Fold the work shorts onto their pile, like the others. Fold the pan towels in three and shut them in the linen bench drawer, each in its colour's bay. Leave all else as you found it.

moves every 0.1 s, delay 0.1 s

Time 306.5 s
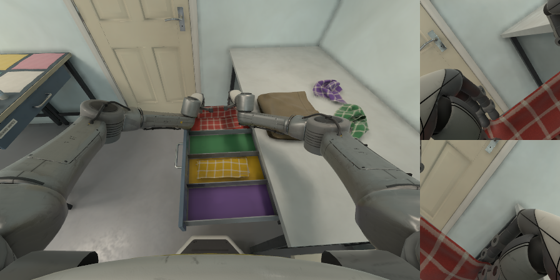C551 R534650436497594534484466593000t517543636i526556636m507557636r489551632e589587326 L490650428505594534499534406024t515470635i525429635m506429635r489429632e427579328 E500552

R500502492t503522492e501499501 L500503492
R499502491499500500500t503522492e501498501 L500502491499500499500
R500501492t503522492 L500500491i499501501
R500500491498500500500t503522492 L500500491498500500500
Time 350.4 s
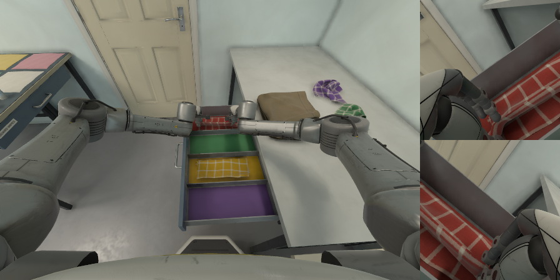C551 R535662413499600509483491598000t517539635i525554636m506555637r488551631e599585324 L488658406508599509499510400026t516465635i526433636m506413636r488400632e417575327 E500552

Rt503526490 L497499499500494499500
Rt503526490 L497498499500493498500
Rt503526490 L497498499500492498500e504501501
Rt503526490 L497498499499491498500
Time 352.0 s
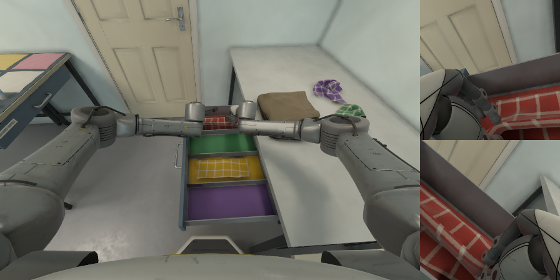C551 R535662414499600509483491598000t517539635i525554636m506555637r488551631e599585324 L490656406517598513545504411024t516465635i526437635m506413636r488400632e422581326 E500552

Rt503526490 L498498499500490498500
Rt503526490 L498498498500491498500
Rt503526490 L498497499500492499500
Rt503526490 L498498499500493499500
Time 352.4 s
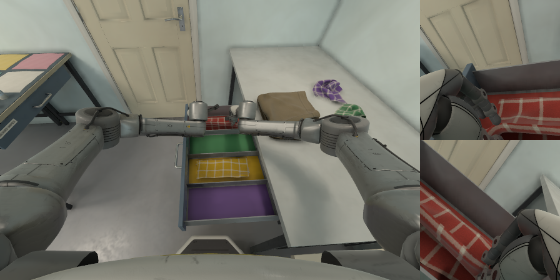C551 R535662414499600509483491598000t517539635i525554636m506555637r488551631e599585324 L490656406519597515557502418024t516466635i525438635m506413636r488400632e424583326 E500552

Rt503526490 L498498499500495499500
Rt503526490 L497498499500496499500
Rt503526490
Rt503526490
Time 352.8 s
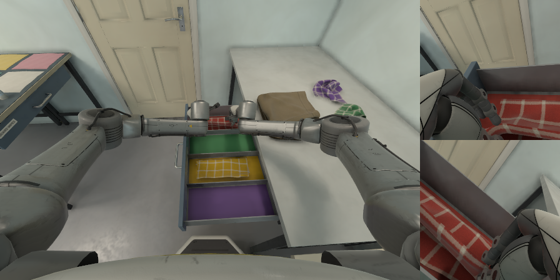C551 R535662414499600509483491598000t517539635i525554636m506555637r488551631e599585324 L490655406520597516562500421023t516466635i525438635m506413636r488400632e425584326 E500552

Rt503526490 L497499500
Rt503526490
Rt503526490
Rt503526490
Rt503526490
Rt503526490
Rt503526490
Rt503526490
Rt503526490
Rt503526490
Rt503526490
Rt503526490
Rt503526490
Rt503526490
Rt503526490
Rt503526490
Rt503526490
Rt503526490
Rt503526490
Rt503526490
Rt503526490
Rt503526490
Rt503526490
Rt503526490
Rt503526490
Rt503526490
Rt503526490
Rt503526490
Rt503526490
Rt503526490
Rt503526490
Rt503526490
Rt503526490
Rt503526490 Lt499505500i500490501m500510500r500513501
Rt503526490 L497499498500501501500t499509500i499483501m500511500r500521500
Rt503526490 L497499497500503502500t498511500i499478500m500506500r500517499
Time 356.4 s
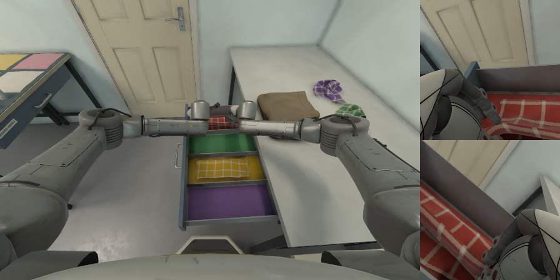C551 R535662414499600509483491598000t517539635i525554636m506555637r488551631e599585324 L491656406519597516561501421027t515470635i525432635m506421636r488412633e425584326 E500552

Rt503526490 L497499497500505502500t498511499i498476499m500496500r500505499
Rt503526490 L497499497500506502500t498511499i498475498m500491500r500495499e496495501
Rt503526490 L497499496501508503500t498511500i497474498m500489500r500491500
R505500499t503526490 L497499495501509504500t498511500i496474497m500489500r500489500
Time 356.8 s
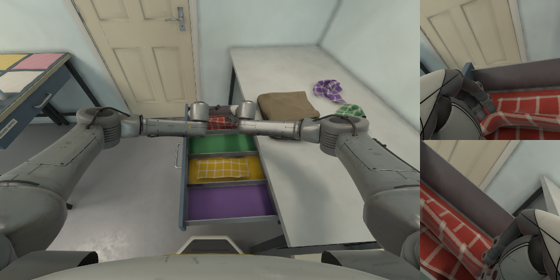C551 R535662413499600509483491598000t517539635i525554636m506555637r488551631e599585324 L492656404519597514554502416051t513482634i525414634m506416636r488415631e424583326 E500552

Rt503526490 L496499494501510504500t498511500i496475497m500489500r500489500
Rt503526490 L495499493500510504500t498511500i495476496m500490500r500489500
Rt503526490 L494500493500509504500t498511499i494477495m500490499r500490500
Rt503526490 L494500494501509503500t499508499i493480495m500492499r500492500
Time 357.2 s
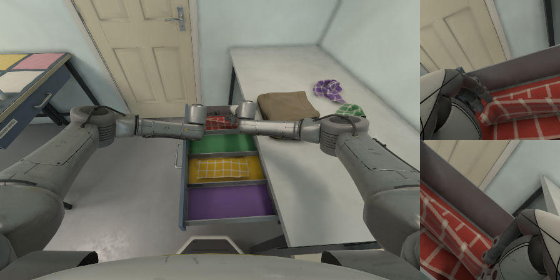C551 R535662413499600509483491598000t517539635i525555636m506555637r488551631e599585324 L492656401516598511538505408082t511496634i527393633m506402636r488401631e421581326 E500552

Rt503526490 L493500494501509503500i493486496e491494500
Rt503526490 L493501494501509504500i492492498m500498500
Rt503526490 L493500494501509504500t500501500i492497499
Rt503526490 L492499494501509503500i492501500
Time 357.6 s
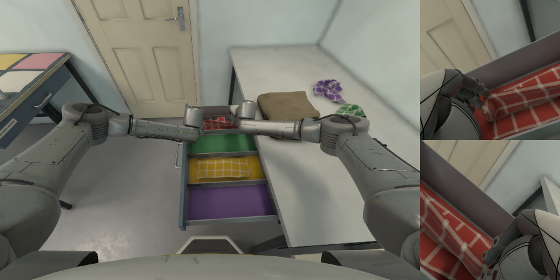C551 R535662414499600509483491598000t517539635i525555636m506555637r488551631e599585324 L491657399512599510522507403097t510502633i526382632m507396635r488395631e417578326 E500552

Rt503526490 L493499494500508503500i493504501
Rt503526490 L493500494500507503500i494505501
Rt503526490 L494500496501505502500i495505501
Rt503526490 L495499497501503502500i495505501
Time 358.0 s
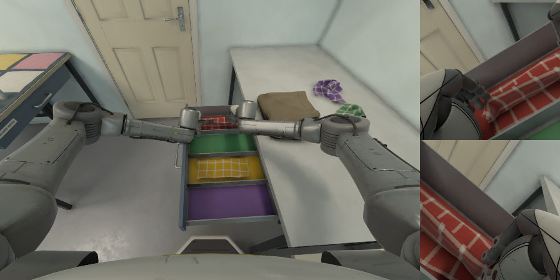C551 R535662414499600509483491598000t517539635i525554636m506555637r488551631e599585324 L490657396510599509507508401094t510502633i524388634m507396635r488395631e414576325 E500552

Rt503526490 L496499498500501501500i496505501
Rt503526490 Li496505501
Rt503526490
Rt503526490 Li497503500
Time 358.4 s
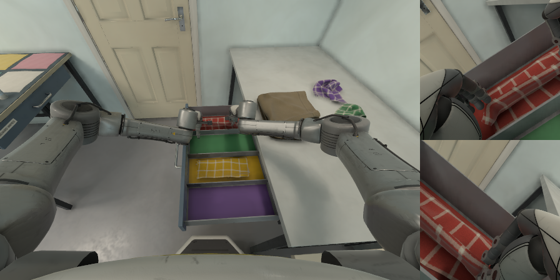C551 R535662413499600509483491598000t517539635i525554636m506555637r488551631e599585324 L489657396509599509504509400091t510502633i523394635m507396635r488395631e412576325 E500552

Rt503526490 Li498503500
Rt503526490
Rt503526490
Rt503526490
Rt503526490 Li498501500
Rt503526490
Rt503526490
Rt503526490
Rt503526490 Li497500500
Rt503526490
Rt503526490
Rt503526490
Rt503526490 L496499500
R504500499t503526490 L496498500
R505499499t503526490 L495497500
R506499499t503526490 L495497499i497501500
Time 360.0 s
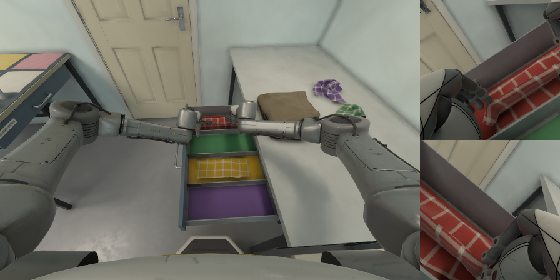C551 R535662413499600509483491598000t517539635i525554636m506555637r488551631e599585324 L489657396510599509504509400091t510502633i525395635m507396635r488395631e412576325 E500552

R507500499t503526490 L494498499
R508500500t503526490 L493498500
R508500500t503526490 L493498500
R508500500t503526490 L493497500i494501500
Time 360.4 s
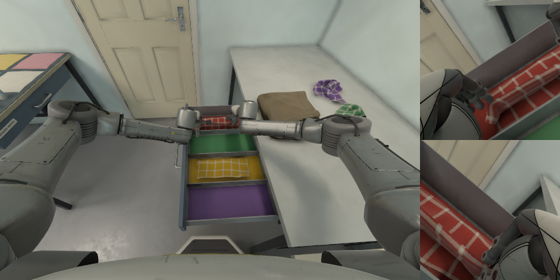C551 R536662414499600509483491598000t517540635i525554636m506554637r488551631e600584323 L488656396510599509504508400091t510502633i527395635m507396635r488395631e411575325 E500552

R508500500t503525490
Rt503525490 L494498500i493502500
Rt503524490i497486494 L494498500i492503500
Rt503523491
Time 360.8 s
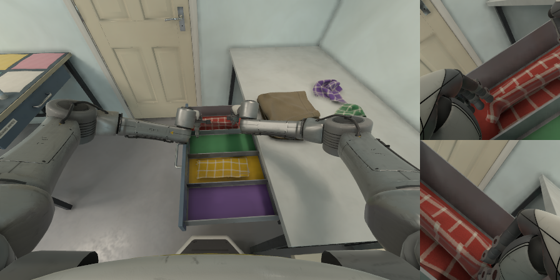C551 R537661414499600509483491598000t517542635i525555636m506554637r488551631e600584323 L488656396510599509503508400091t510502633i528394635m507396635r488395631e411575325 E500552

R506501499t503523491 Li492503500
Rt502522491 Li492503500
Rt502522491i494486494 Li492503500
Rt502522491
Rt502522491
Rt502522491
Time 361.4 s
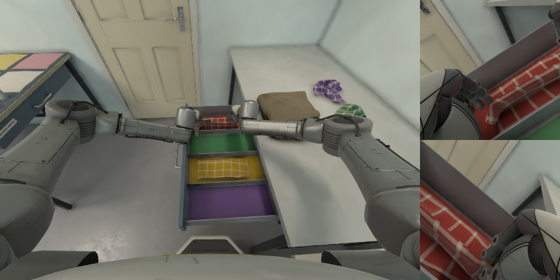C551 R537662413499600509483491598000t517543634i525557636m506554637r488551631e600584323 L488655396510599509503508400090t510502633i525396635m507396635r488395631e411575325 E500552

Rt502522491
Rt502522491
Rt502522491
Rt502522491
Rt502522491 Li492502499
Rt502522491
Rt502522491
Rt502522491 Li493502500
Rt502522491
Rt502522491
Rt502522491
Rt502522491
Rt502522491
Rt502522491 Li494502500
Rt502522491
Rt502522491
Rt502522491
Rt502522491
Rt502522491
Rt502522491
Rt502522491
Rt502522491
Rt502522491
Rt502522491
Rt502522491 Li495501500
Rt502522491
Rt502522491
Rt502522491
Rt502522491
Rt502522491 Li494503500
Rt502522491
Rt502522491
Rt502522491
Rt502522491
Rt502522491
Rt502522491
Rt502522491 Li493502500
Rt502522491
Rt502522491
Rt502522491
Rt502522491
Rt502522491
Rt502522491
Rt502522491
Rt502522491
Rt502522491
Rt502522491
Rt502522491
Rt502522491
Rt502522491
Rt502522491
Rt502522491
Rt502522491
Rt502522491
Rt502522491
Rt502522491
Rt502522491
Rt502522491
Rt502522491
Rt502522491
Rt502522491
Rt502522491
Rt502522491
Rt502522491
Rt502522491
Rt502522491
Rt502522491
Rt502522491
Rt502522491
Rt502522491
Rt502522491 Li492502499
Rt502522491 Lt500498500i495502499m500501500r501501500
Rt502522491 L495499501t501494500i499504500m500505500r501504500
Rt502522491 L495499502t501494500i500507500r500505500
R505501500t502522491 L496499503500498501500t501494500i499507500m500505500r500505500
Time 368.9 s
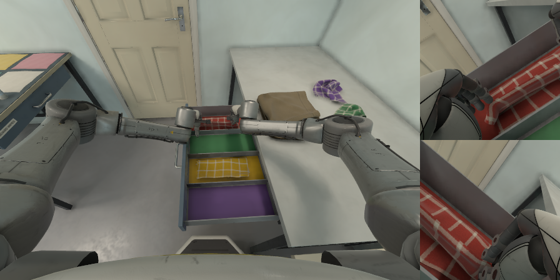C551 R537662414499600509483491598000t517543634i525557636m506554637r488551631e600584323 L488655396510599509503508400085t511498634i527397635m506398635r489398631e411575325 E500552

Rt502522491 L497499505t501494500i497507500m500505500r500505500e506497503
R502500499t502522491 L497499506t501494500i496507500m500505500r500505500
Rt502522491 L498499506t501494500i496507500m500505500r500505500
R501500499t502522491 L499500506500499501500t501495500i497507500m500505500r500505500
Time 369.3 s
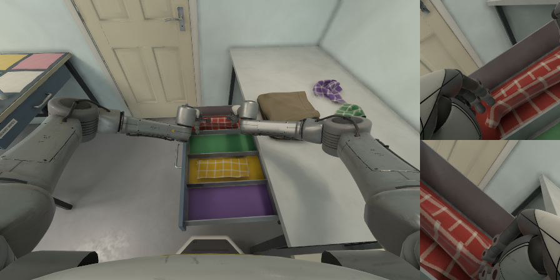C551 R537662414499600509483491598000t517543634i525556636m506554637r488551631e600585323 L488656398509599508503508400071t512491634i528403635m506405635r489404631e412574325 E500552

R500500499t502522491 L499500507t501495500i497507500m500505500r500505500
R500500499t502522491 L499500506t501495500i498507500m500505500r500505500
R500500498t502522491 L500500506i498506500m500505500r500505500
Rt502522491 L500501506501500501500t501496500i498506500m500505500r500505500
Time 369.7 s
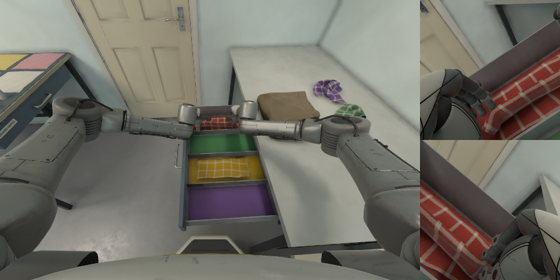C551 R536662414499600509483491598000t517543634i525556636m506554637r488551631e599585323 L489656401508599508504508400058t513485633i526411635m506411635r489410631e414574326 E500552

Rt502522491 L499501505i499505500m500505500r500505500
R501499499t502522491 L499501506500500500500t501496500i499505500m500505500r500505500
Rt502522491 L498501506500500500500t500497501i499505500m500505500r500505500
Rt502522491 L498502506t500497501i499505500m500505500r500505500
